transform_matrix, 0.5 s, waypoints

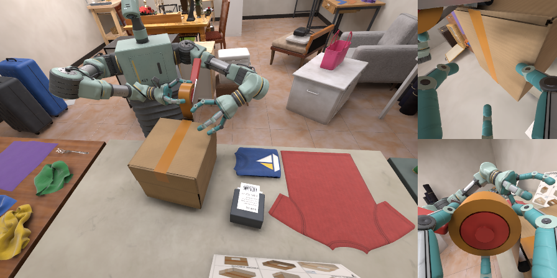R 395 147 1121, 50 87 0, 59 -34 -73, 100, tips 0 -61 146, 48 27 146, -52 25 147. L 568 170 1100, 3 -89 -45, -1 45 -89, 110, tips 0 63 146, 55 -32 146, -54 -31 147. Base. Camera 1108 90 1561, -69 13 -71, 25 96 -7
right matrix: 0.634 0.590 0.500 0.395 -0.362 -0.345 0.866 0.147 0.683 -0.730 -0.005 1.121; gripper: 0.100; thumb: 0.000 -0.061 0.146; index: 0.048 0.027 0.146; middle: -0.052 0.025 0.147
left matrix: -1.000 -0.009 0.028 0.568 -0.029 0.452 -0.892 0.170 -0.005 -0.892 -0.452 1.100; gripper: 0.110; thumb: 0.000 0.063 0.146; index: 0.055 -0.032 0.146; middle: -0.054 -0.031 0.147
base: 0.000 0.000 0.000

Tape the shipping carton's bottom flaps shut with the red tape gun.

right matrix: 0.628 0.595 0.502 0.398 -0.361 -0.348 0.865 0.146 0.689 -0.724 -0.004 1.113; gripper: 0.085; thumb: 0.001 -0.026 0.142; index: 0.021 -0.003 0.137; middle: -0.017 0.007 0.140
left matrix: -1.000 -0.019 0.024 0.568 -0.030 0.456 -0.890 0.170 0.006 -0.890 -0.456 1.093; gripper: 0.121; thumb: 0.000 0.078 0.144; middle: -0.055 -0.031 0.147
